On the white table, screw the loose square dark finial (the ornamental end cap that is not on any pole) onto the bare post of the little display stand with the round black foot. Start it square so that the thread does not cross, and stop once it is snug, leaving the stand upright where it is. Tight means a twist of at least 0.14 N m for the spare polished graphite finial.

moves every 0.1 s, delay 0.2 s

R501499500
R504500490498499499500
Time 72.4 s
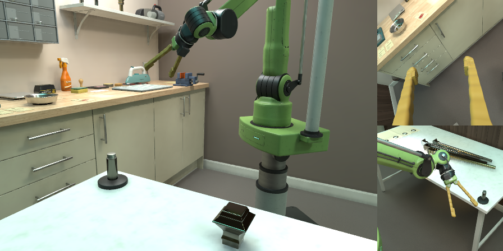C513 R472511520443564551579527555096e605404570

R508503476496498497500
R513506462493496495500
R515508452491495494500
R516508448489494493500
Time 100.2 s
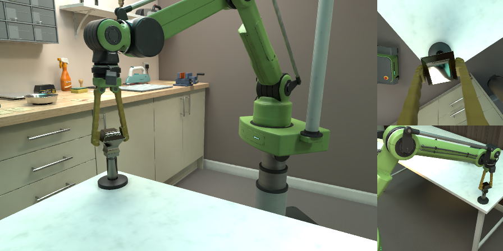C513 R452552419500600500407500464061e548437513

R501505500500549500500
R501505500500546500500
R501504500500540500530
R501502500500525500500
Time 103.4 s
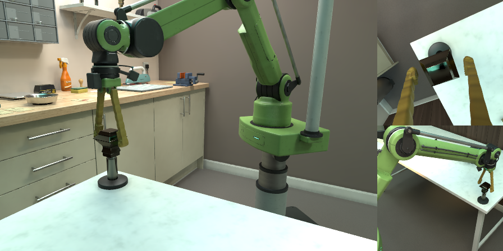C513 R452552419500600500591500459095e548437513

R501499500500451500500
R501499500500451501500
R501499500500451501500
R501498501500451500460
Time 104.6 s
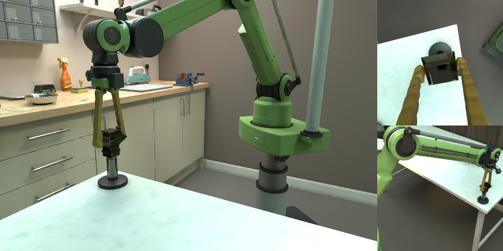C513 R452552419500600500550500586062e548437513

hold
hold
hold
R501499500500517500500
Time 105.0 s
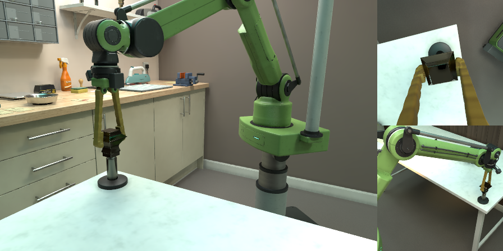C513 R452552419500600500551500586061e548437513

R501500500500534500500
R501500500500544500500
R501500500500547500500
R501501500500549500500
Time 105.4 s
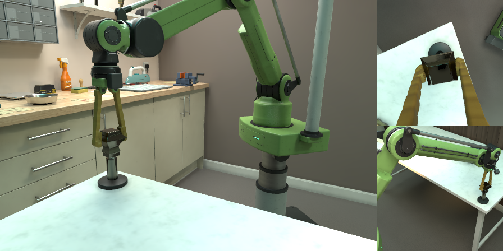C513 R452552419500600500575500566061e548437513

R501501500500549500500
R501501500500550500500
R501502500500550500500
R501502500500549500500
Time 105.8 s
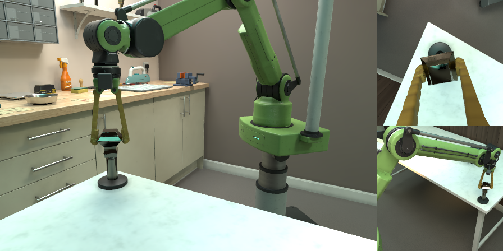C513 R452552419500600500600500501061e548437513

R501502500500549500500
R501503500500549500500
R501503500500550500500
R501504500500550500500
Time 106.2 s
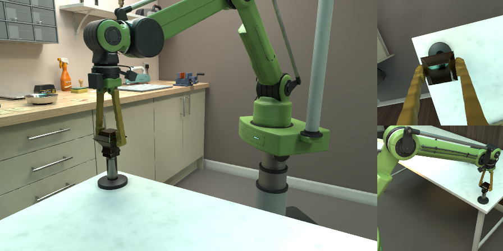C513 R452552419500600500576500435061e548437513

R501504500500549500500
R501504500500549500500
R501504500500549500500
R501504500500549500500
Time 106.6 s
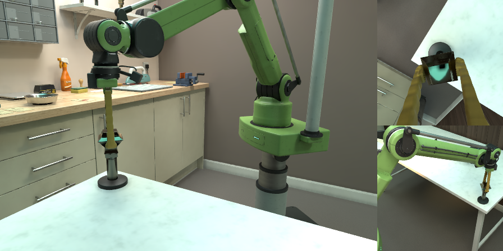C513 R452552419500600500514500401061e548437513

R501504500500550500500
R501504500500550500500
R501504500500549500500
R501504500500549500500
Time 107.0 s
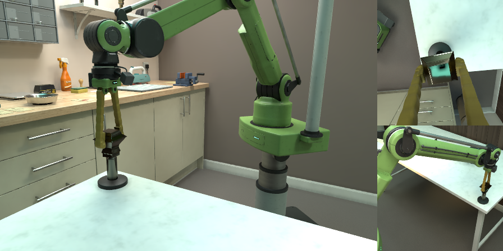C513 R452552419500600500445500416061e548437513

R501504500500550500500
R501504500500550500500
R501504500500549500500
R501504500500549500500
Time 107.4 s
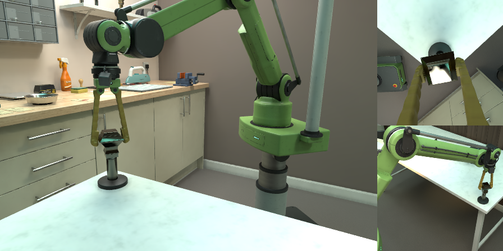C513 R452552419500600500404500473061e548437513

R501504500500546500500
R501504500500540500530
R501502500500525500500
R501499500500509500533
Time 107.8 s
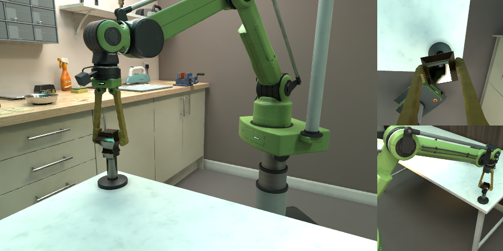C513 R452553419500600500411500546063e548437513

R501495501
hold
hold
hold
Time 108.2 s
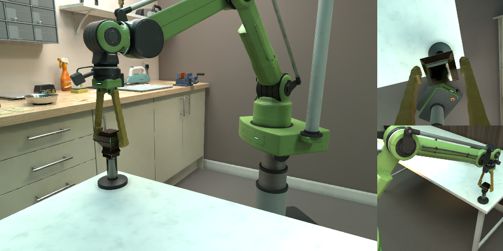C513 R452553419500600500415500553094e548437513

hold
R501499500500498500500
R501498500500484500500
R501498500500468500500
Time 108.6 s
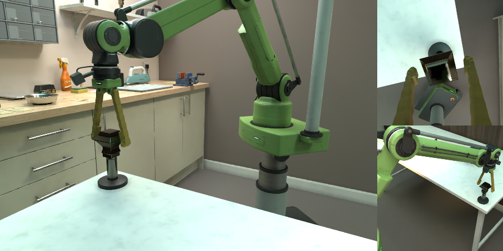C513 R452553419500600500414500552096e548437513

R501499500500457500500
R501499500500453500500
R501499500500452500500
R501499500500451500500
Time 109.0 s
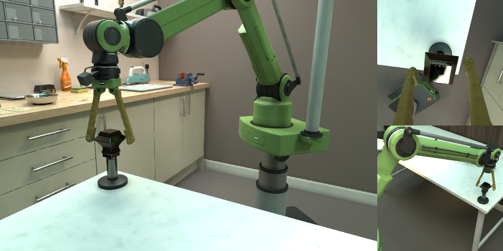C513 R452552418500600500400500498096e548437513

R501499500500451500500
R501499500500451500500
R501498500499451500500
R501499500499451500500
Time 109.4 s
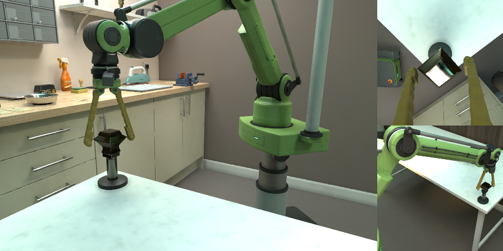C513 R452552418500600500432500426096e548437513

R501499501500451500500
R501499500500451500500
R501498500500451500500
R501498500500451500500
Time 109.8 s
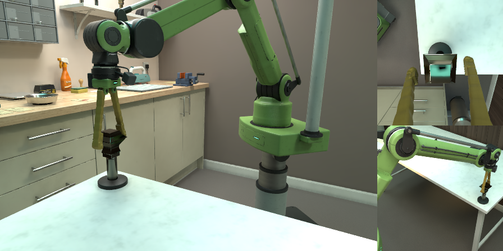C513 R452552418500600500498500400096e548437513

R501499500500451501500
R501499500500451501500
R501499500500451500500
R501499500500451500500
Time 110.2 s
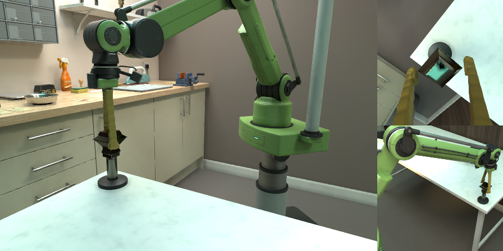C513 R452552418500600500564500423096e548437513

R501499500500451500500
R501498501500451500500
R501499500500451500500
R501499500500452500500
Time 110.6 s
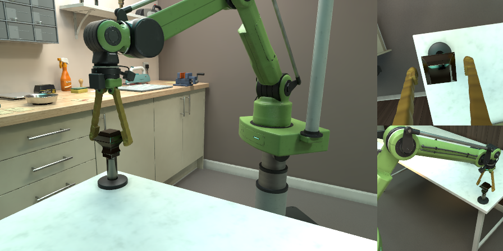C513 R452552418500600500597500476096e548437513

R501499500500452501500
R501499500500451501500
R501498500500451500460
R501498500500454500460
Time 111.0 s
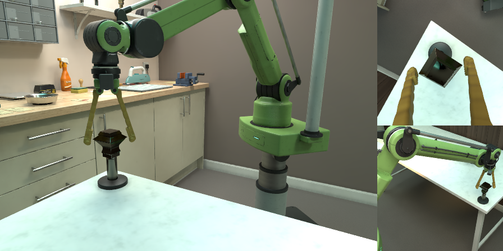C513 R452552418500600500585500553096e548437513

R500499501500460500460
R501499501500476500500
R501499500500491500460
R501499500500499500465
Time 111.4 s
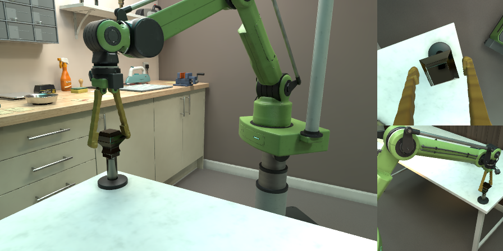C513 R452553419500600500552500585079e548437513

R501499500500500500472
R501499500
hold
hold
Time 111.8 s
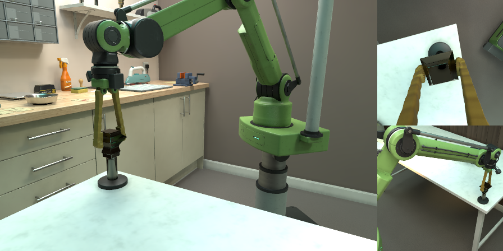C513 R452552419500600500551500586062e548437513

hold
hold
R501499500500517500500
R501500500500534500500
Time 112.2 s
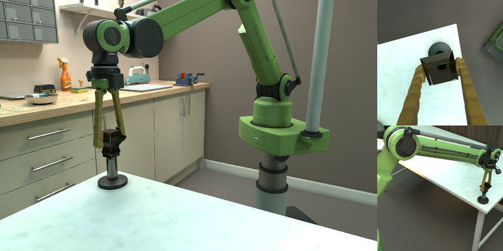C513 R452552419500600500551500586062e548437513

R501500500500544500500
R501500500500547500500
R501501500500549500500
R501501500500549500500
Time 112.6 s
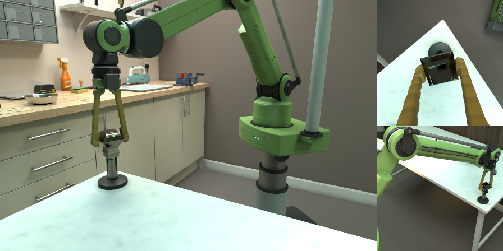C513 R452553419500600499594500535062e548437513

R501501500500549500500
R501502500500549500500
R501502500500549500500
R501502500500550500500
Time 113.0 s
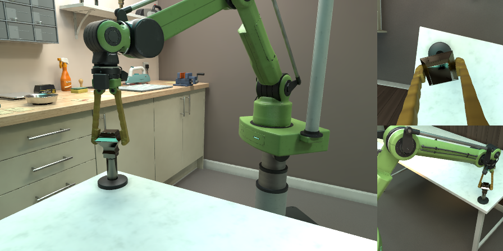C513 R452553419500600499597500474062e548437513

R501503500500550500500
R501503500500549500500
R501504500500549500500
R501504500500549500500
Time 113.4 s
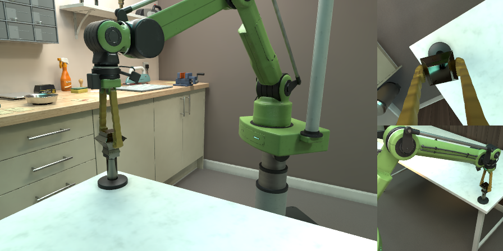C513 R452553419500600499555500417062e548437513

R501504500500549500500
R501504500500549500500
R501504500500550499500
R501504500500550499500
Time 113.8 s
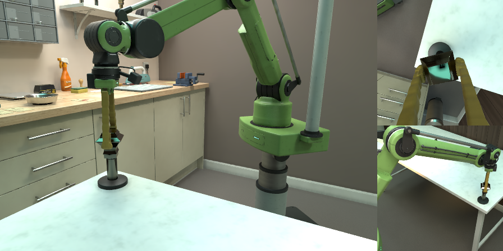C513 R452553419500600500478500402062e548437513

R501504500500549500500
R501504500500549500500
R501504500500549500500
R501504500500549500500
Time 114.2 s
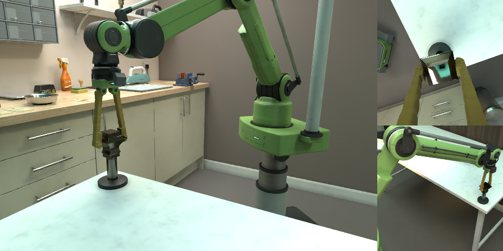C513 R452553419500600500425500434062e548437513

R501504500500549500500
R501504500500550500500
R501504500500549500500
R501504500500546500500
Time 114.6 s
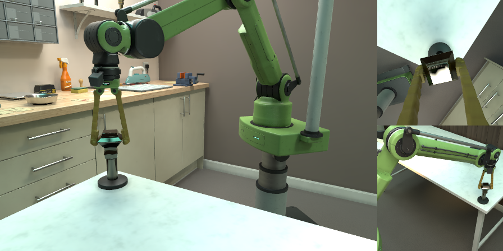C513 R452553419500600500400500509062e548437513

R501504500500540500529
R501502500500525500500
R501499500500509500533
hold
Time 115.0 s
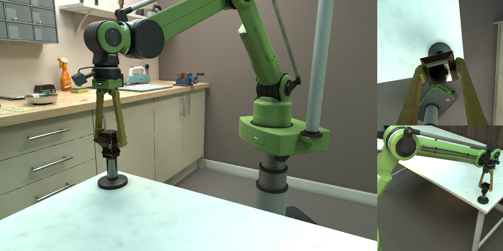C513 R452554418500600500415500552068e548437513

hold
hold
hold
R501498500
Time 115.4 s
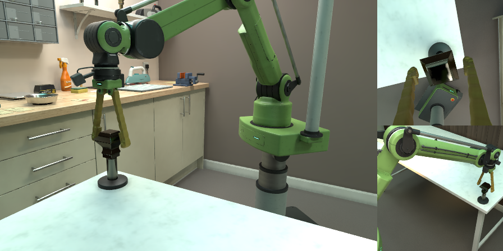C513 R452553418500600500415500553096e548437513

R500498500500498500500
R501498500500484500500
R501499500500468500500
R501499500500457500500
R501499500500452500500
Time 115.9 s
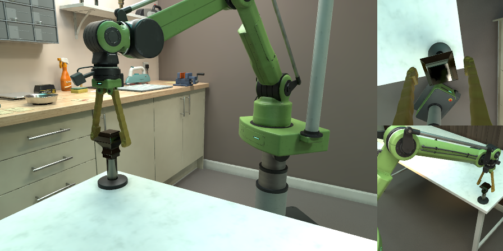C513 R452553418500600500408500539096e548437513

R501499500500451500500
R501499500500450500500
R501499500500450500500
R501499501500451500500
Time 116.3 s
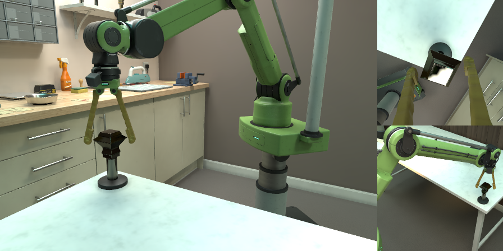C513 R452553418500600500404500471096e548437513

R501498501500451500500
R501499500500451500500
R501499500500451500500
R501499500500450500500
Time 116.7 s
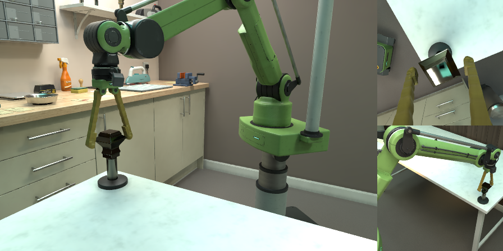C513 R452553419500600500448500415096e548437513

R501498500500450500500
R501499500500451500500
R501499500500451500500
R501499500500451500500
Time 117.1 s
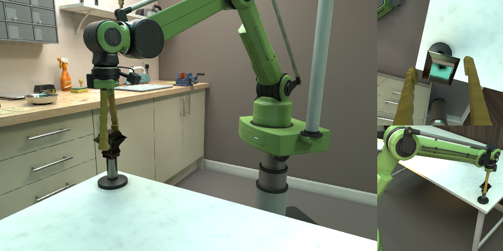C513 R452553418500600500518500402096e548437513

R501498500500450500500
R501498500500450500500
R501499500500451500500
R501499500500451500500
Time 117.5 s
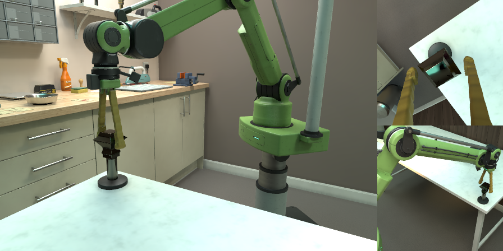C513 R452553418500600500579500438096e548437513

R501499500500450500500
R501499501500450500500
R501499501500451501500
R501498500500451501500
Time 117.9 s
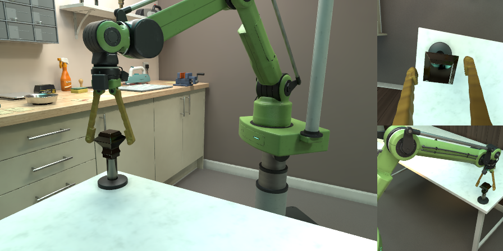C513 R452553418500600500600500506096e548437513

R501498500500451500460
R500499500500454500460
R501499500500460500460
R502499500500475500460
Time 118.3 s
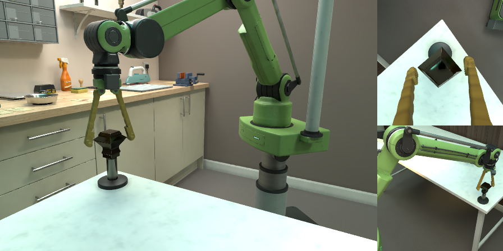C513 R452553419500600500566500575094e548437513

R501499500500491500461
hold
R501499500500500500476
hold
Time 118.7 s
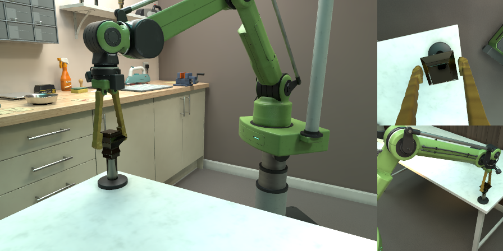C513 R452553418500600500548500588063e548437513

hold
hold
hold
hold
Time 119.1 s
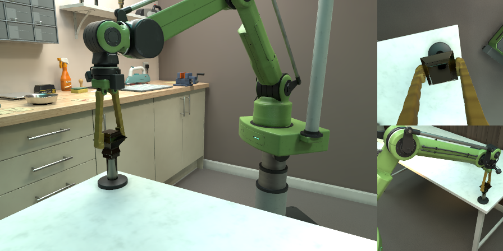C513 R452553418500600500547500588062e548437513

R501499500500517500500
R501500500500534500500
R501500500500544500500
R501501500500548500500
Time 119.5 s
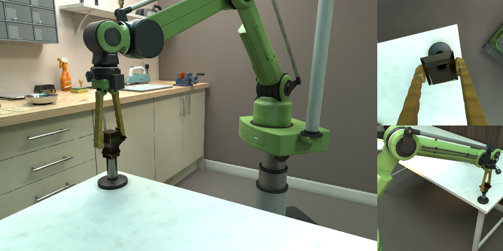C513 R452553418500600500561500579062e548437513

R501501500500550500500
R501501500500550500500
R501502500500549500500
R501502500500549500500
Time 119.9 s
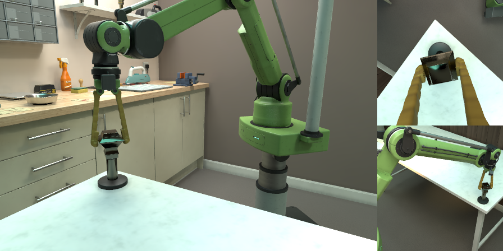C513 R452553418500600500598500522062e548437513

R501502500500550500500
R501503500500550500500
R501503500500550500500
R501503500500550500500
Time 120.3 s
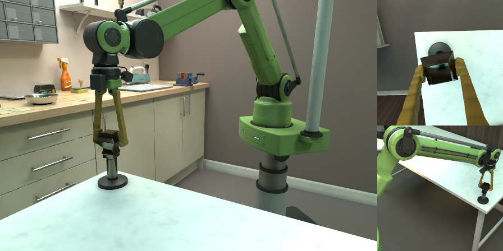C513 R452553418500600500587500452062e548437513

R501504500500550500500
R501504500500549500500
R501504500500550500500
R500504500500550500500
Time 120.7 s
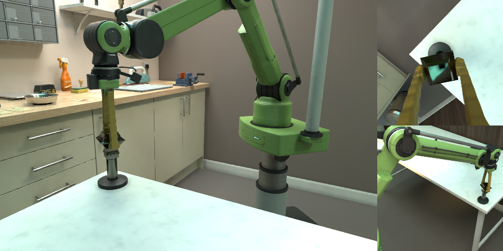C513 R452553418500600500525500403062e548437513

R500504500500550500500
R501504500500549500500
R500504500500550500500
R500505500500550500500
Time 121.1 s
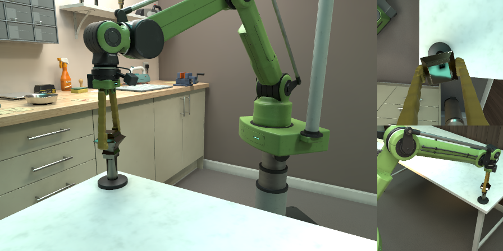C513 R452553419500600500462500407062e548437513

R500505500500550500500
R500504500500550500500
R500504500500550500500
R501504500500549500500
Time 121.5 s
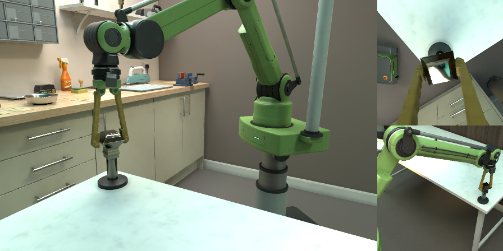C513 R452553419500600500407500464062e548437513

R501504500500549500500
R500504500500546500500
R500504500500540500529
R500502500500525500500
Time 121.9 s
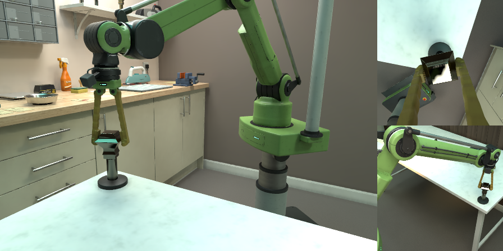C513 R452553419500600500403500525062e548437513

R500499500500510500534
hold
hold
hold
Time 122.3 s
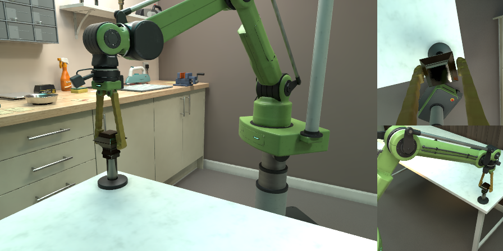C513 R452553419500600500415500553076e548437513

hold
hold
R501499500500497500500
R501499500500483500500
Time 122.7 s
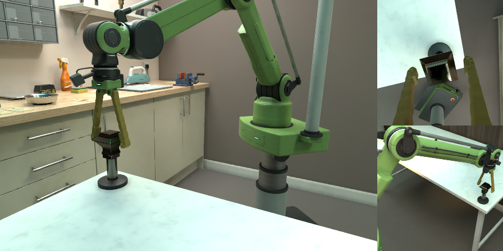C513 R452553419500600500415500553096e548437513

R501499500500468500500
R501498500500458500500
R502498500500453500500
R501499500500451500500
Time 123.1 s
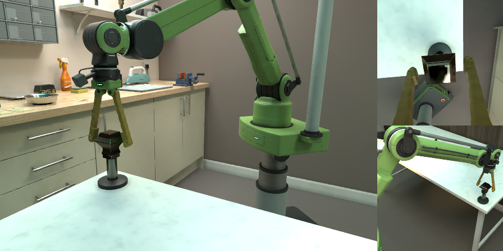C513 R452553418500600500403500524096e548437513

R501499500500451500500
R501499500500451500500
R501499500499451500500
R501499500499450500500
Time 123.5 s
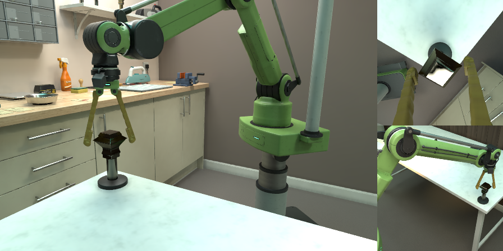C513 R452553418500600500415500447096e548437513

R501499501500451500500
R501498500500451500500
R501499500500451500500
R501499500500451500500
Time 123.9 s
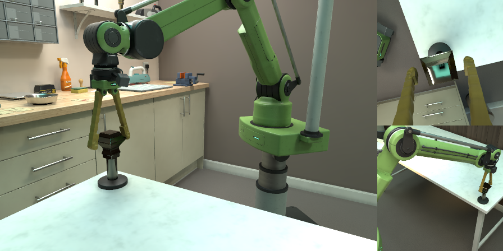C513 R452553418500600500472500404096e548437513

R501499500500450500500
R501498500500451500500
R501499500500451501500
R501499500500451501500
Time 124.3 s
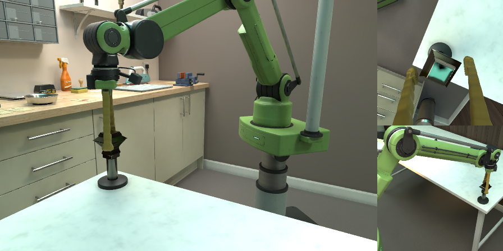C513 R452553418500600500534500406096e548437513

R501499500500451500500
R500498500500451500500
R501498500500451500500
R501499501500450500500
